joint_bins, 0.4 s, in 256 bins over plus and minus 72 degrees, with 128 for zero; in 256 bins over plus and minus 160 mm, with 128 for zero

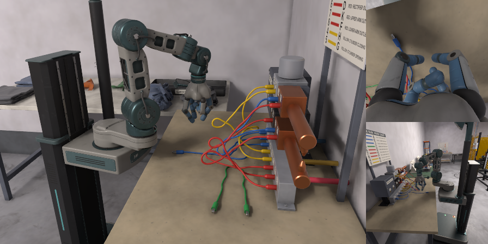R joints 12 -64 -11 128 -8 62 14, 362 184 121, -4 5 -100, 72 70 1, 26, tips 0 -22 158, 29 0 157, 0 22 157, 23 0 98. Torso joints 554. Base. Camera 758 -962 601, -35 86 -38, 93 36 -2

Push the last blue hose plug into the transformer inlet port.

140 118 124 138 134 125 54 41 128 128 128 128 128 128 128 128 128 128 128 128 128 128 128 128
